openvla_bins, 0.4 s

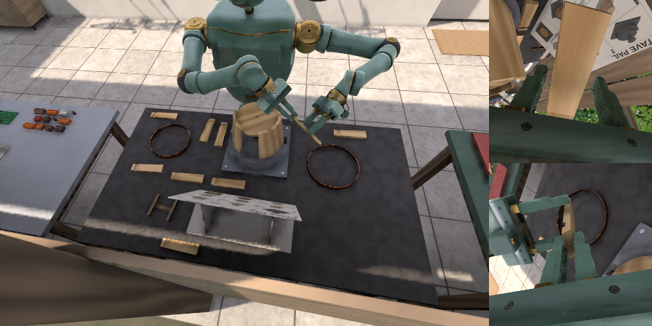R 162 -162 805, 71 56 42, -67 73 17, 11. L 224 -122 837, -67 72 18, 20 41 -89, 56. Base. Camera 943, -6 -52 -85

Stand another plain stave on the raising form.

124 129 129 127 128 129 0 146 113 129 135 137 124 129 128 128 128
